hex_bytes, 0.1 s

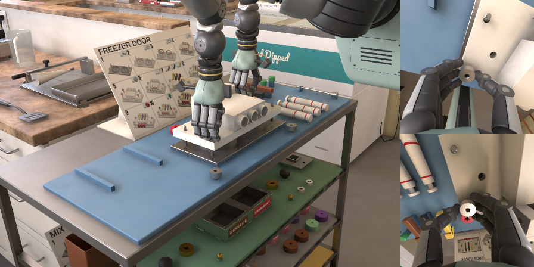R 130 471 1323, 0 100 0, -75 0 -66, 23, tips 0 -20 144, 23 14 146, 0 21 147, -23 15 146. L 12 471 1041, 0 100 0, 46 0 89, 24, tips 0 21 144, 23 -16 146, 0 -21 147, -23 -17 146. Base. Camera 566, -2 42 91, 100 4 0

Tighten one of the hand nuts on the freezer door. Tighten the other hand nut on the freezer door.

7FF80D7FA7FB7FBACDEDC80080080080080080080080080080080080080A7FB8087FC801AD1EE2800800800800800800800800800800800800800800800
